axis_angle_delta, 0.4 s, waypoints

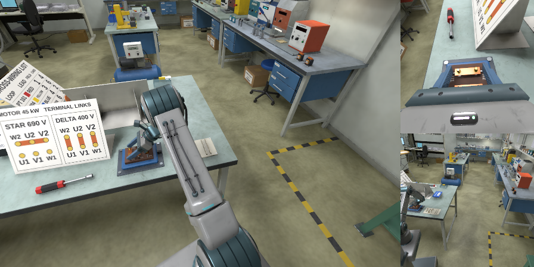R 671 97 64, 22 78 -58, 96 -26 0, 70. Base. Camera -5 108 723, 63 -38 -68, -51 -86 0

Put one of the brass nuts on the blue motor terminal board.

position: -0.2 -0.6 1.6; rotation: -0.36 0.08 0.93 2.1
base: 0.0 0.0 0.0
